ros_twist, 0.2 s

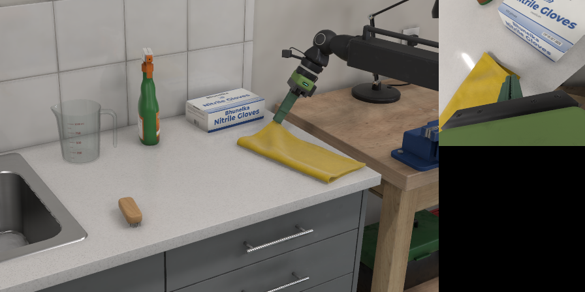R 843 -330 960, 44 27 -86, 28 -95 -15, 2. Camera 572 1633 1777, 20 -89 -42, -97 -23 2

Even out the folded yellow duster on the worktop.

twist: {linear: {x: 0.013, y: -0.020, z: -0.041}, angular: {x: -0.02, y: 0.50, z: 0.07}}
gripper: {position: 0.002}
